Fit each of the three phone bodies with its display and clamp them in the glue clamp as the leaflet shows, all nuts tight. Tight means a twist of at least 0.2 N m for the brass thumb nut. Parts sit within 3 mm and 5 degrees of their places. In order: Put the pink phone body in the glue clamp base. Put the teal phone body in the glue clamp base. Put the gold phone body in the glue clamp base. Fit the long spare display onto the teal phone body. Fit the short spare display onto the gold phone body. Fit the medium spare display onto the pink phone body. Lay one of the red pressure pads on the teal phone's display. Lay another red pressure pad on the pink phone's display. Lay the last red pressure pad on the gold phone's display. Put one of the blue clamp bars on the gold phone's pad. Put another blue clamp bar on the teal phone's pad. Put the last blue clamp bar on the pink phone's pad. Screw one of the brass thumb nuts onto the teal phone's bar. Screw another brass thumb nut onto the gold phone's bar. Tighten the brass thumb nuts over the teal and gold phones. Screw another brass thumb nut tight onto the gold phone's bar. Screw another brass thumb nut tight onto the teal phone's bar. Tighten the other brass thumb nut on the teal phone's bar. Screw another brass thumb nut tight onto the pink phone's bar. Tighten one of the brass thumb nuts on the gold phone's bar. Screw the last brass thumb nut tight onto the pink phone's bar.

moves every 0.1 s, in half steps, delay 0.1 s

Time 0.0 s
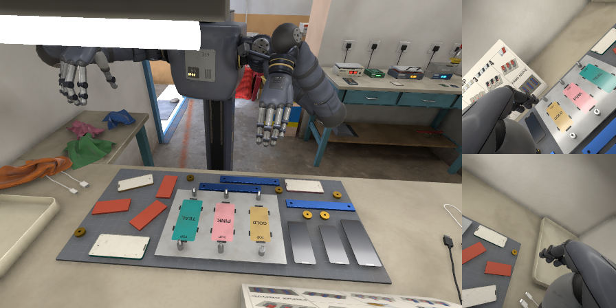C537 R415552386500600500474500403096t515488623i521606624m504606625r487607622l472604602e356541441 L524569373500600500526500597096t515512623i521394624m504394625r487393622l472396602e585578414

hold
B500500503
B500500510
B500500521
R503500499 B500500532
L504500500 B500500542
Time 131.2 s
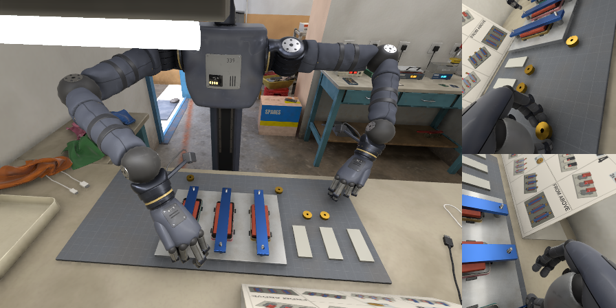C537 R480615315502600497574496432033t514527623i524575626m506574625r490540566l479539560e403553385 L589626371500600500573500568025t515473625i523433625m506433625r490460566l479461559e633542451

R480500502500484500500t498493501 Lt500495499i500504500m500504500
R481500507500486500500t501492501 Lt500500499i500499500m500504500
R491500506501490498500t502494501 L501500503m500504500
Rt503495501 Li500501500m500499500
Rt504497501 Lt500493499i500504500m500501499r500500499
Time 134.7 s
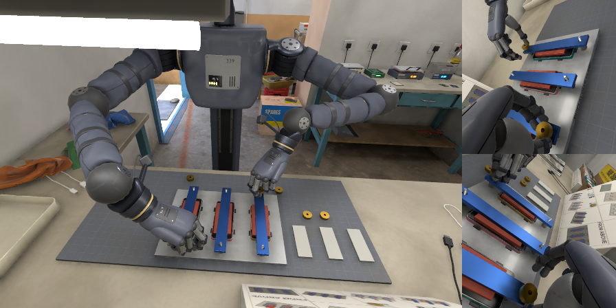C537 R475616321503600499600497492045t515514625i524575626m506574625r490540566l479539560e407561385 L524615363500600500571500570017t515470624i524436625m506440625r490457556l478458551e617563409

R507500519500488500500t503503500 L501502503501572498500i498509497
R511500516500490500500t502505500 L500502500503580499500
R516498512500490500500t500505499 L500502500502582501500
R518498509500490500500t498505499 L501500503501578503500
Rt498506499 L501500503499550502500
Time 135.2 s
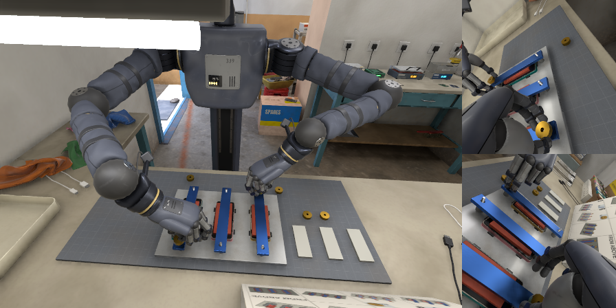C537 R478616325503600499600497502045t519514625i524575626m506574625r490540566l479539560e406561385 L524615363500600500599500513016t515469624i523436625m505440625r490457556l478458551e616558406

R506498502t497507499
R503498502500498500500t496507499
R503498499t495507499
Rt495507499
Rt494506499
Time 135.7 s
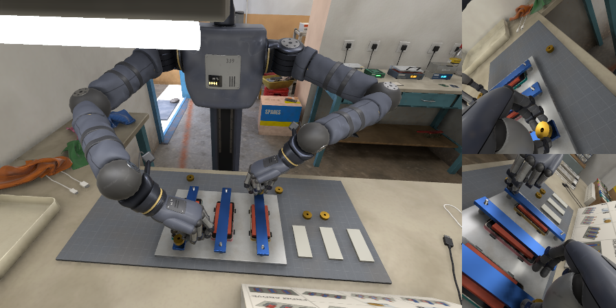C537 R478616326503600500600497504042t518518624i524575626m506574625r490540566l479539560e407562385 L524615363499600499600501498016t515469624i523436625m505440625r490457556l478458551e614559403

hold
Rt493505500
Lt502487496i499508497m501505498
R509498496500496500500t492505499 L501500503502500501500t501495498i500503499m500502499
R519498493500488500500 L499500502501500503500t500501500i500499500m499500500
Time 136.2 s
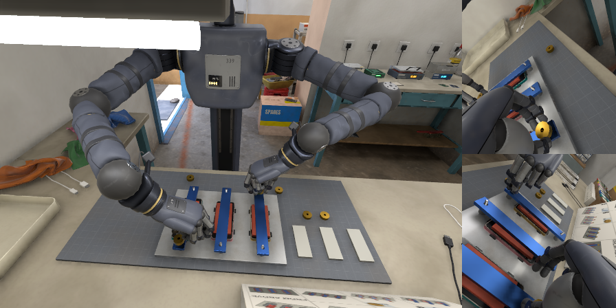C537 R479616326503600500600497504040t518519625i524575626m506574625r490540566l479539560e407562385 L524615363499600499600501498017t515469624i523436625m506439625r490457556l478458551e614559403

R522498488498484499500t491505499 L493502503t500501500i500498500m499498500
R517498480498484499500t490504499 L487502501t501502500i500496500m500497500
R503500476500484500500t490500499 L479502492502496501500t501502500i500495500m500495500
R492502476500484500500t494496500 L472500480501490503500t502507499i500491500m501489500r500501504l501502502
R486500481500486500500t503496501 L469498478500486504500t501505499i500494500l500501503
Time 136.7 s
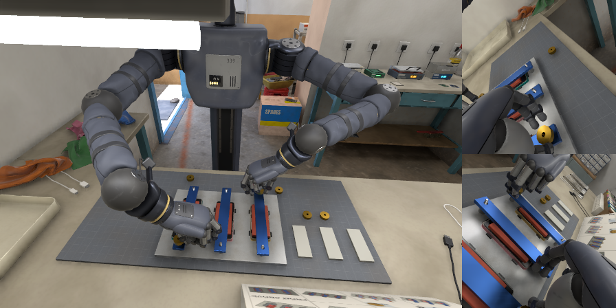C537 R482616323503600501598497518035t509524623i524575626m506574625r490540566l479539560e416562382 L522616362498600501600502500032t515479625i523431625m505435625r490457556l478458551e613560402

R481498488500486500500t506495501 L470498481499484502500t500501499m501493500r500502506l501502506
R479498496500484500500t506497501 L473498490499484502500t500496499r500500504e486492484
R475500503500484500500t505496501 L472498499499484502500t501493500r500499503l500500503e492494490
R475500513500486500500t505495501 L476498508498482499500t502492500r500500502l500500502
R477500521500486500500t506496500 L480498516500484500500t504491500l500500502
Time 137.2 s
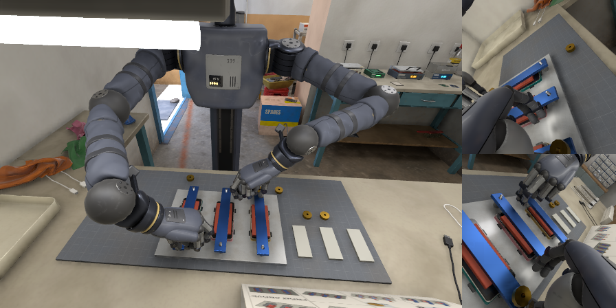C537 R478616321504600501595496531038t511521624i524575626m506574625r490540566l479539560e422561380 L515616358496600500599504513045t511486624i523426625m506426625r490458563l478460558e609560399

R485500519500490500500t507497500 L489496517500488500500t506492500r500501501
Rt507500500 Lt508495500r500501501
R504498505t504502500 Lt507500501r500501501
R504500500t502503500 Lt505502501r500501501
Rt501504500 L502502501t502504501r500500501
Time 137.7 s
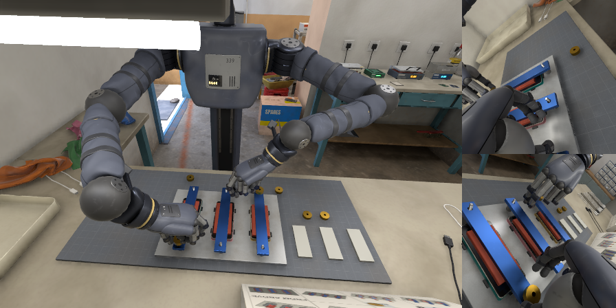C537 R475616323504600501593496536044t518515625i524575626m506574625r490540566l479539560e420561381 L513615361497600499598503520034t517475624i523426625m506426625r490460565l478461559e609560399

R502500508t500505500e491496499 L502502508500494500500t501505501
R503500518500498500500t499506500e477494507 L506502516500488500500t500506501
R508500524t499507499e478500505 L514502519500486500500t499507501
R517498522500498500500t499508499 L521502516499484502500t499509501
R525498516500498500500t499509499 L526502507499484502500t498510501
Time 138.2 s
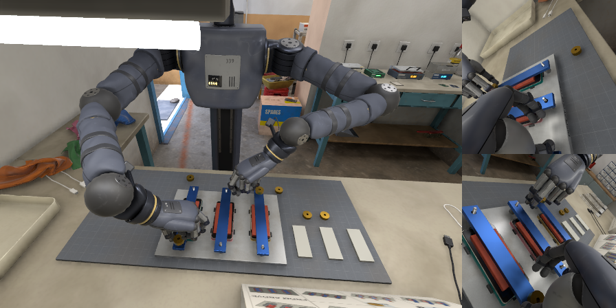C537 R475616326503600501593497537044t517515625i524575626m506574625r490540566l479539560e416560381 L514615364497600499596503527034t518475624i523426625m506426625r490460566l478461559e611560401

R530498505500498500500t498509499 L530502498500484500500t497510500
R529500492500498500500t496509499 L527500487500484500500t495509500
R523500482t494507499 L523500479500484500500
R513500475500498500500t492502499 L515500472500486500500t495502500
R503502476500496500500t493498500 L507500471500486500500
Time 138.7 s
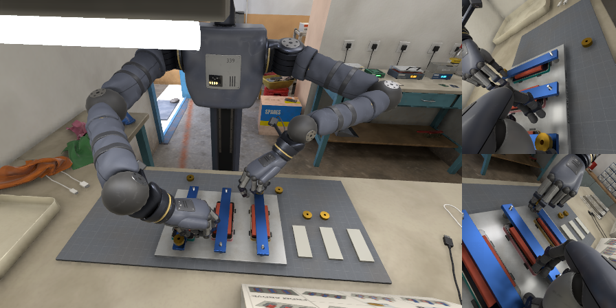C537 R482616326503600501592497539033t517526624i524575626m506574625r490540566l479539560e420561381 L521616362497600499591503541046t516487625i523426625m506426625r490460566l478461559e616559406

R491502480t498495501 L494500472500486500500t499496500
R482500484t501494501 L486500477499484502500t501495500
R477500488t503493501 L482500484498484499500t502493499
R473500495500498500500t504492501 L479500492498486499500
R472502503t504491501 L476498501500486500500t504492499e488500485
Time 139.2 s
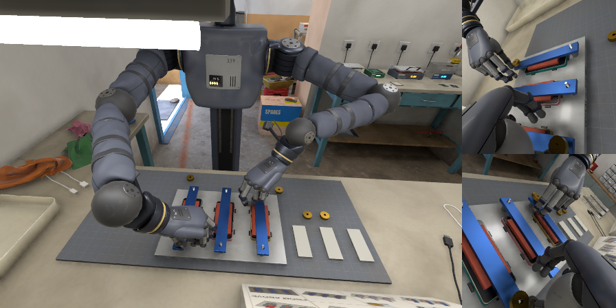C537 R480616322503600501591496541035t512524624i524575626m506574625r490540566l479539560e427560379 L519616356497600498585503553044t512485624i523426625m506426625r490460566l478461559e613560403

R471502515t506492501 L475498510500484500500t505493500
R479502525500498500500t507495501 L481498519500484500500
R491500530t508499501 L488498526500484500500t508498501
R507498526500498500500t503502500 L500500526500484500500t507502501
R518498521t500504500 L511502524500484500500t505505501
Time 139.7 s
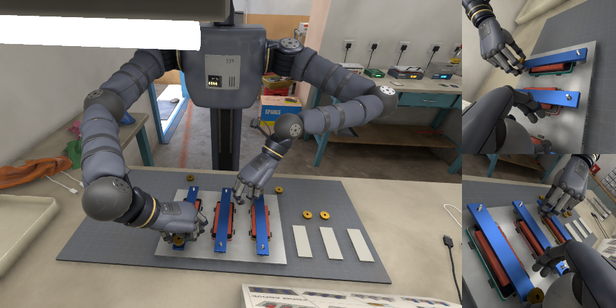C537 R474616326503600501591496542045t518515625i524575626m506574625r490540566l479539560e419561381 L515615358497600498577504564033t516474624i523426625m506426625r490460566l478461559e611561401

R522500514500498500500t497504500 L521500516500484500500t502506501
R525500506500498500500t496506499 L525500509500484500500t499507501
R527500496t496507499 L528500501500486500500t497508501
R527500487500498500500t494508499 L530502493500486500500t494508500
R521498478t491508499 L528502482500484500500t493506500
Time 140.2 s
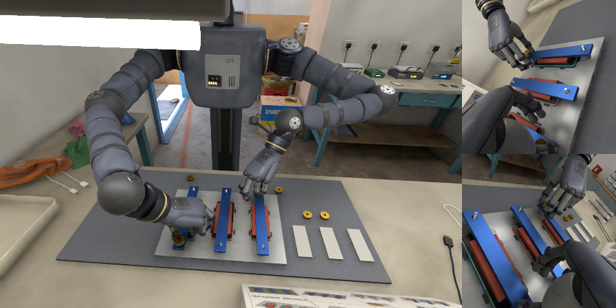C537 R479616328503600502590497543043t523516625i524575626m506574625r490540566l479539560e419562381 L519615361497600497567504574039t522479625i523426625m506426625r490460566l478461559e614562405

R515498472498496499500 L523502475500484500500t492504500
R499502471t487500499 L512502470500486500500t492500500
R487504475500496500500t491496500 L500502469500486500500t494496499
R478500486t500496501 L488500478500486500500t499496499
R474498496t504495501 L484498485500486500500t501495500
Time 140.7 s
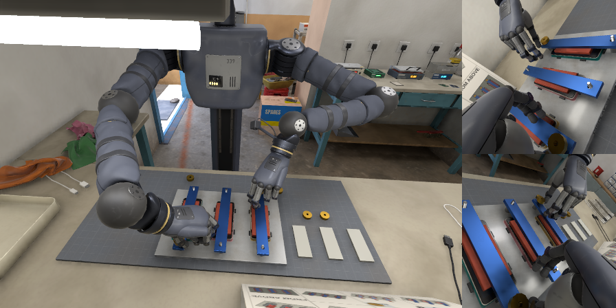C537 R480616322503600501589497545036t510523623i524575626m506574625r490540566l479539560e429560379 L523616355498600497556504583044t512484624i523426625m506426625r490460566l478461559e614563406

R475498506500498500500t505497501e477494502 L481498493498486499500t503496500
R475500513t506496501 L478498498498486499500t505494500
R480500513t508497501 L480500502500490500500t507495500
Rt510499500 Lt508496500
Rt509502500 Lt508500501
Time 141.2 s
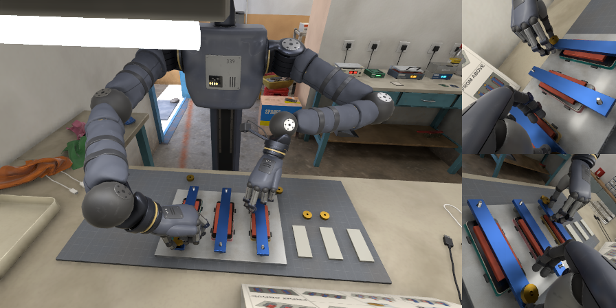C537 R475616323503600501589497546043t512516625i524575626m506574625r490540566l479539560e424559379 L519616353498600497546504589036t511477623i523426625m506426625r490460566l478461559e610566401

R505500503500500500500t506504500 L501500506t507503501
hold
Rt501506499 Lt504506501
Rt499507499 Lt503507501
Rt498507499 Lt502508501
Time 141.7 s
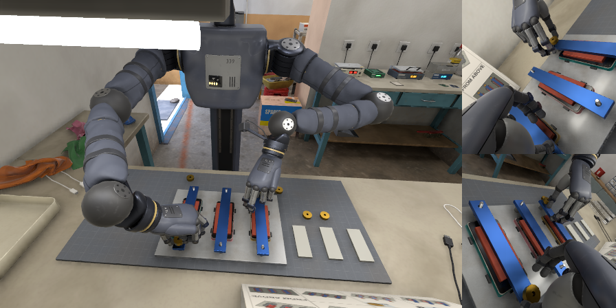C537 R475616323503600501589497546043t519516625i524575626m506574625r490540566l479539560e424560380 L519616353498600497546504589035t517476624i523426625m506426625r490460566l478461559e609566400

R503498502t498507499 Lt501508501
R505498508t497507499 L499502509500496500500t501509501
R504498517t497508499 L493502515500490500500t500510501
R508498524 L491502522500486500500t500511501
R516498527t499510499 L497500527500486500500t500512501
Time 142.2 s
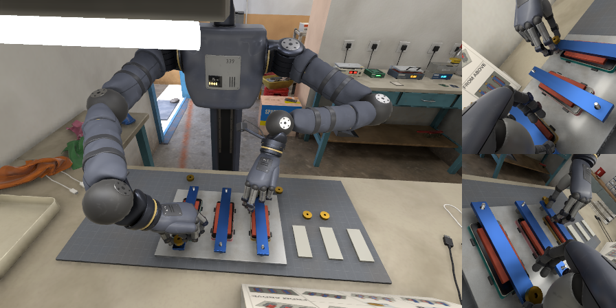C537 R474616325503600501589497546044t515515624i524575626m506574625r490540566l479539560e422560380 L518616354498600496542504591036t517477624i523426625m506426625r490460566l478461559e608567400

R523498524 L509500527500486500500t499512501
R531498515t499513499 L518500523500484500500e506498506
R534498503t497513499 L525502516500484500500t495507500
R528498489 L529502507500486500500
R517500485t495502500 L523502501501490498500t496499499
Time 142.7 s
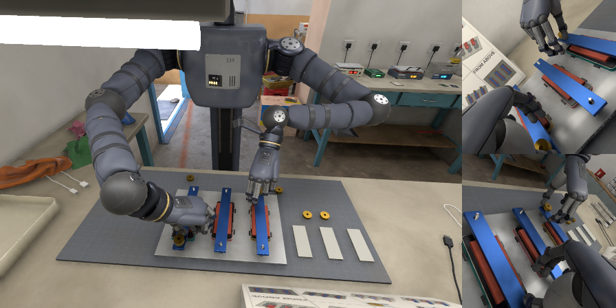C537 R480616329503600501589497546033t516527624i524575626m506574625r490540566l479539560e420561381 L521615359499600496529504596048t517489625i523426625m506426625r490460566l478461559e608568401

Rt499494501 Lt497496499
Rt501492501 L499500502500498500500t500493499
R496500502 Lt501492499
Rt502493500 Lt501492500
Rt502493500 Lt502492500
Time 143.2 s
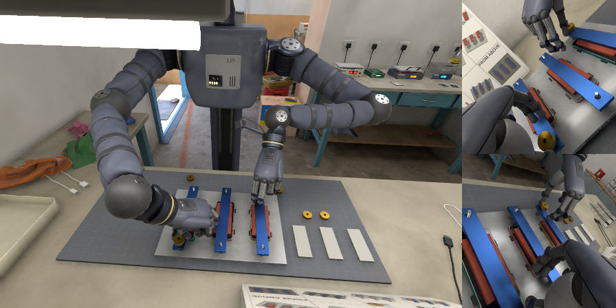C537 R482616327503600501588497546035t513524624i524575626m506574625r490540566l479539560e423560380 L523616359499600496525504597045t514486624i523426625m506426625r490460566l478461559e610568402

R495502492t502493500 L502498494t502491500
R495502482t502492501 L510498488
R492502476t502491501 L514498478500498500500t501490499
R486502474t500489501 L511498471t500489499
R476504478t500488501 L500498469500498500500t500487499
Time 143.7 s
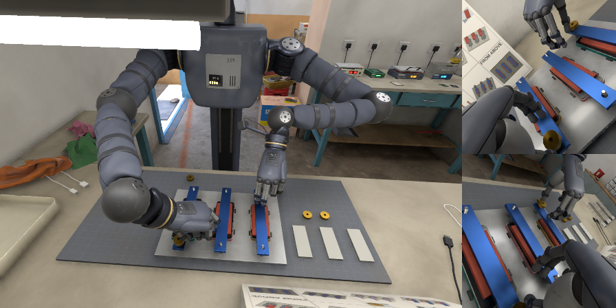C537 R482615325503600501588496546034t517525623i524575626m506574625r490540566l479539560e427560379 L526616358499600497524504597045t514485625i523426625m506426625r490460566l478461559e611567403

R469506485t499486502 L489498472500498500500
R466506497t501485502 L479498482t503491499
R469504508t503488501 L475498491500498500500t503497499
R481500519t505495500 L477498499t501503500
R494500525t501505500 L483500508498498499500t500507500
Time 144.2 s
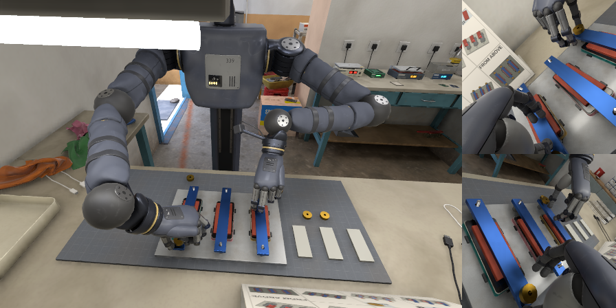C537 R475616323503600501589497546049t515510625i524575626m506574625r490540566l479539560e427560379 L522615352499600497523503597032t516472623i523426625m506426625r490460566l478461559e608568400

R503500525t500509500 L486502515500498500500t499507501
R509500523 L489504521500498500500t499507501
R517498518t500509499e491500499 L497502527500498500500t499508501
R527498510t500510499e507496497 L508502529t499509501
R531498500t498511499e521498492 L519504522500498500500t498511501
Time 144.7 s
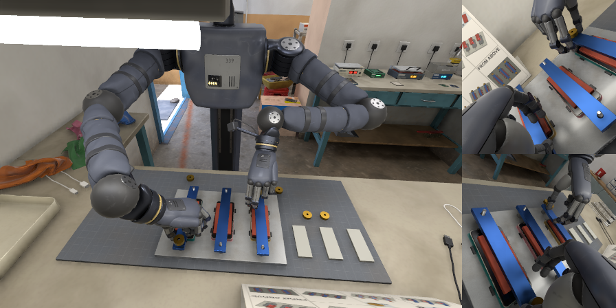C537 R476616328503600501589497546047t518513625i524575626m506574625r490540566l479539560e418561381 L519615356499600496521504598033t518474623i523426625m506426625r490460566l478461559e605570398

R531498492t496512499e533498490 L529504514t495512501
R530498483t493515498 L534504503501498498500t493511501
R525498476t490518498 L534504491
R518498471t489520498 L529502480500498500500t492500500
R510498473t484522497 L519502474t495496499
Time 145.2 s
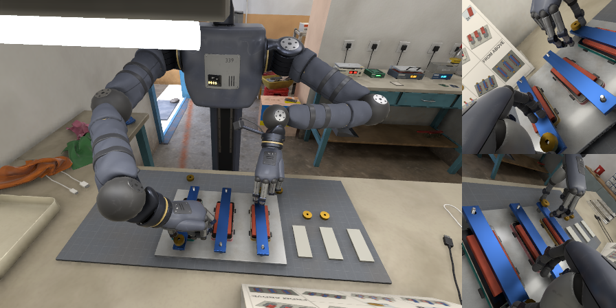C537 R479616326502600502589497545049t531510624i524575626m506574625r490540566l479539560e424560380 L525615358500600496519504598049t514489625i523426625m506426625r490460566l478461559e609569402

R501498477t480521497 L505502473502498501500t498494499e498488492
R495498482t478519497 L494500472502498501500t501494500e486496484
R491498492t476516497 L488500478t503494500e480502483
R490496501t475513497 L480502487499498502500t505493500
R495496508t476510497 L478502498t506495500
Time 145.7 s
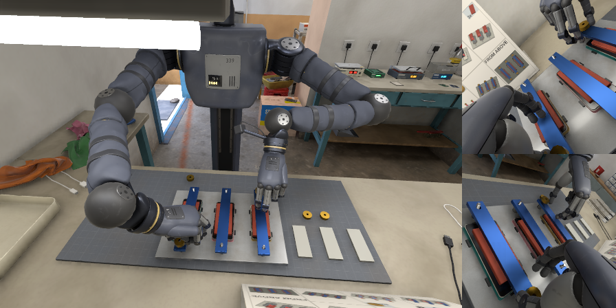C537 R475617323502600502589497545035t527525623i524575626m506574625r490540566l479539560e427560379 L524615353500600497518503598043t509483624i523426625m506426625r490460566l478461559e608567400

R500496514t476508496 L475502506500498500500t508496500
R500496512t478507496 L479502515t509500501
R493496500t481506496 L488502523502498501500t508503501
R491496485497498501500t485505497 L500504526t505506501
R497496475497498505500t490503498 L510504525500498500500t503508501
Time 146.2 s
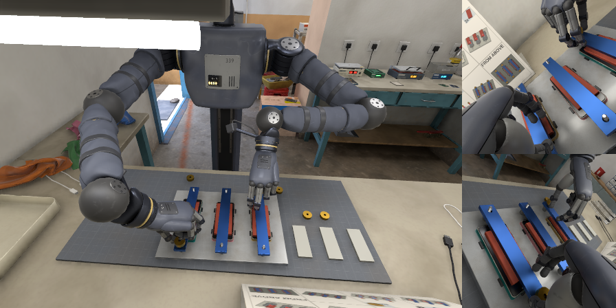C537 R472617326503600502589497545033t506526622i524575626m506574625r490540566l479539560e419561381 L519615355499600496516504599033t518473623i523426625m506426625r490460566l478461559e604569397

R505498477497498505500t493501499 L518506521t500510501
R503500488t503497502 L525506516500498500500t496511501
Rt512492503 L522504509501498498500t493510501
Rt515493503 L517502504t491508501
Rt511495502 Lt490503500
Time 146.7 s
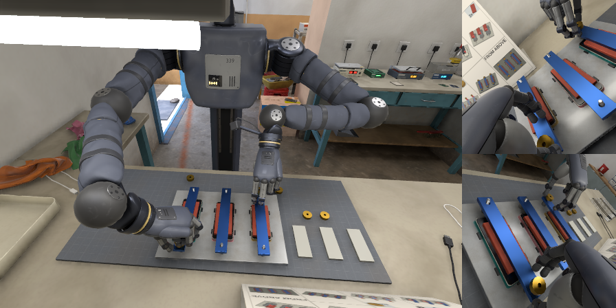C537 R471617322500600500589500546037t507523623i524575626m506574625r490540566l479539560e425559379 L523616359499600496515504599045t522485625i523426625m506426625r490460566l478461559e607570400

L506502499500500500500t490499500
Lt491496500
L501500498t493494500
Lt498492499
Lt500492499
